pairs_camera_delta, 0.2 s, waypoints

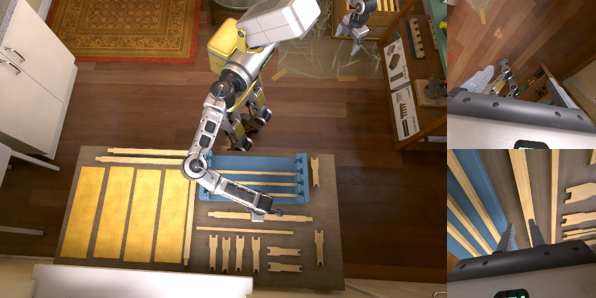R 129 269 1198, -8 32 94, -5 94 -33, 30. L 556 -483 1245, 4 33 94, 45 84 -31, 110. Base. Camera 1293, -5 -33 -94

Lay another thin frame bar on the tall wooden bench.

R: position x=+3 y=-50 z=+6 rotation rx=+0.1 ry=+3.9 rz=-1.4 grip=-1 | L: position x=+0 y=+0 z=+0 | base forward=+0 left=+0 turn_left=+0.0
